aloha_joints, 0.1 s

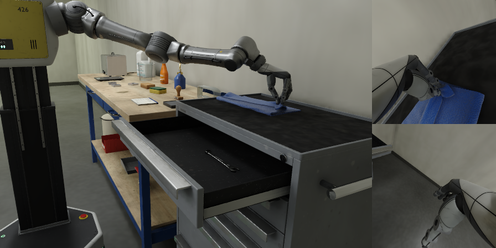R joints 91 80 -66 132 -103 81 -105, 479 -200 362, 0 0 -100, 100 0 0, 104, tips 9 -10 133, 25 112 135, 7 113 135, -11 113 131. L joints 44 56 -16 33 25 -47 43, 671 857 152, 11 16 -98, -53 -82 -19, 0, tips 17 -40 135, 26 -53 136, 7 -54 135, -11 -51 132. Torso joints 813. Camera 1473 69 361, -86 43 -27, 44 90 0
[0.761, 0.984, -0.282, 0.574, 0.434, -0.823, 0.757, 0.00, 0.017, -0.040, 0.135, 0.026, -0.053, 0.136, 0.007, -0.054, 0.135, -0.011, -0.051, 0.132, 1.594, 1.401, -1.157, 2.303, -1.792, 1.411, -1.830, 1.00, 0.009, -0.010, 0.133, 0.025, 0.112, 0.135, 0.007, 0.113, 0.135, -0.011, 0.113, 0.131, 0.813]

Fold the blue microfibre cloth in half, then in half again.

[0.807, 0.972, -0.305, 0.497, 0.446, -0.788, 0.732, 0.00, 0.021, -0.074, 0.118, 0.021, -0.038, 0.127, 0.006, -0.048, 0.131, -0.011, -0.056, 0.132, 1.595, 1.401, -1.156, 2.303, -1.792, 1.412, -1.830, 1.00, 0.009, -0.010, 0.133, 0.025, 0.112, 0.135, 0.007, 0.113, 0.135, -0.011, 0.113, 0.131, 0.813]
